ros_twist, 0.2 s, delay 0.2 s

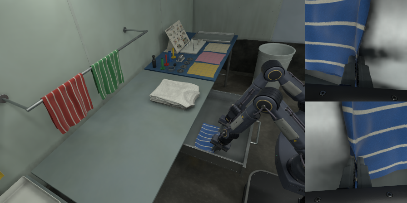R 510 -78 734, 35 7 -93, 94 0 35, 4. L 510 102 734, 36 -7 -93, -93 0 -36, 3. Base. Camera 391 915 1772, 44 -66 -61, -87 -48 -11

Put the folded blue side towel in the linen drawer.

right_twist: {linear: {x: -0.013, y: 0.001, z: 0.009}, angular: {x: 0.05, y: 0.01, z: -0.02}}
right_gripper: {position: 0.026}
left_twist: {linear: {x: -0.012, y: -0.001, z: 0.009}, angular: {x: 0.00, y: 0.00, z: 0.00}}
left_gripper: {position: 0.026}
cmd_vel: {linear: {x: 0.000, y: 0.000}, angular: {z: 0.00}}
